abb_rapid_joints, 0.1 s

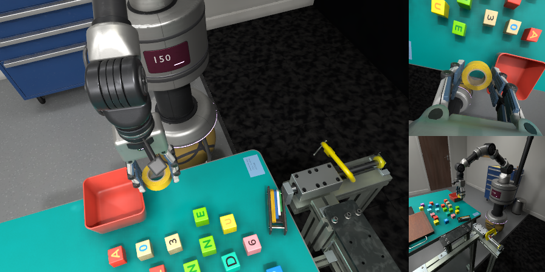R joints 11 54 70 1 56 -11, 619 -110 858, 0 1 -100, 0 -100 -1, 59. Torso joints 6. Camera 976 -59 1405, -61 11 -79, 28 96 -8
MoveAbsJ [10.8,54.0,70.0,0.6,56.0,-10.9], vmax, fine, tool0;
g_MoveTo 59.5;
Set_torso [5.7];

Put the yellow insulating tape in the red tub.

MoveAbsJ [15.6,55.6,67.4,0.1,57.1,-16.0], vmax, fine, tool0;
g_MoveTo 50.8;
